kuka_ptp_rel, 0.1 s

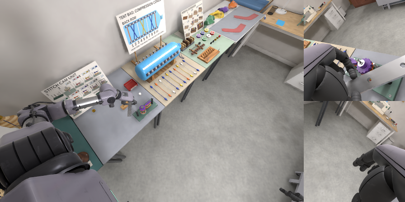R joints -8 58 125 40 -69 32, 455 -425 329, 0 0 -100, 100 0 0, 96, tips 15 -12 123, 26 105 124, 5 106 125, -16 106 122, -40 102 103. L joints -28 56 111 65 -39 -25, 358 427 150, 1 -1 -100, -83 56 -2, 12, tips 15 -27 108, 22 -62 110, 5 -45 63, -12 -42 56, -28 -40 51. Torso joints 802. Base. Head 45 62. Camera 205 45 916, 33 33 -88, 71 -71 0

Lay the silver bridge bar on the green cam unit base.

R: PTP_REL {A1 0.03, A2 -0.07, A3 0.00, A4 -0.02, A5 -0.05, A6 -0.04}
L: PTP_REL {A1 2.64, A2 -1.21, A3 -1.29, A4 2.26, A5 -3.47, A6 -4.94}
L: GRIP(0.0)
